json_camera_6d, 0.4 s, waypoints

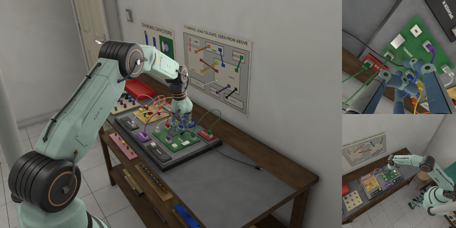R 63 59 1250, 17 86 49, -72 -23 65, 28, tips 0 28 102, 17 9 147, -16 9 147. Base. Camera 758, -8 -87 -49
{"arm": {"position": [0.063, 0.059, 1.250], "rotation": [-0.669, 0.465, -0.580, -0.724, -0.230, 0.650], "gripper": 0.028, "thumb": [0.000, 0.028, 0.102], "index": [0.017, 0.009, 0.147], "middle": [-0.016, 0.009, 0.147]}, "base": [0.000, 0.000, 0.000]}

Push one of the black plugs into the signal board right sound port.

{"arm": {"position": [0.058, 0.074, 1.269], "rotation": [-0.669, 0.465, -0.580, -0.724, -0.230, 0.650], "gripper": 0.028, "thumb": [0.000, 0.028, 0.102], "index": [0.016, 0.009, 0.146], "middle": [-0.016, 0.009, 0.146]}, "base": [0.000, 0.000, 0.000]}
